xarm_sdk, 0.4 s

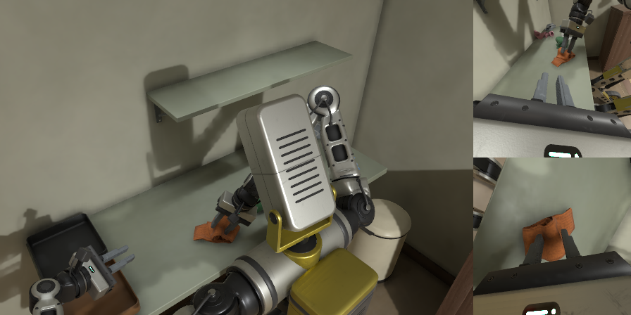R 344 -19 44, 37 34 -87, 64 58 50, 36. L 353 275 141, 20 -94 -28, -91 -8 -40, 17. Base. Camera -303 468 917, 61 -52 -60, -65 -76 0
right.set_servo_cartesian([344.4, -18.5, 43.6, 150.0, -0.4, 132.2])
right.set_gripper_position(276)
left.set_servo_cartesian([352.9, 275.2, 141.1, -124.3, -60.7, -137.1])
left.set_gripper_position(135)
base.move(0.0, 0.0, 0.0)

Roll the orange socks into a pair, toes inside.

right.set_servo_cartesian([347.4, -16.5, 44.0, 153.1, -0.5, 132.1])
right.set_gripper_position(400)
left.set_servo_cartesian([353.1, 275.1, 141.2, -124.3, -60.7, -137.1])
